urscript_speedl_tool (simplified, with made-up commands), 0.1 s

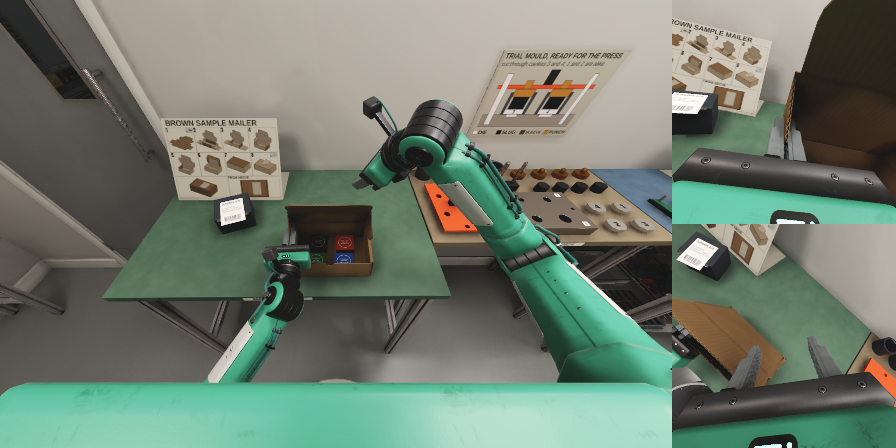R 71 311 438, -31 74 60, 60 -33 73, 62. L -125 479 412, -4 -2 100, 100 -3 4, 2. Base. Head 0 48. Camera 614, 0 74 67, 100 0 0

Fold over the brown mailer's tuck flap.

right: speedl(in_tool([0.045, -0.066, 0.030, 0.42, -0.44, -0.42]), a=5)
right: rq_move(107)
left: speedl(in_tool([0.000, 0.000, 0.000, 0.00, 0.00, 0.00]), a=5)
left: rq_move(255)
set_base([0.000, 0.000, 0.00])
set_head([0.00, 0.00])
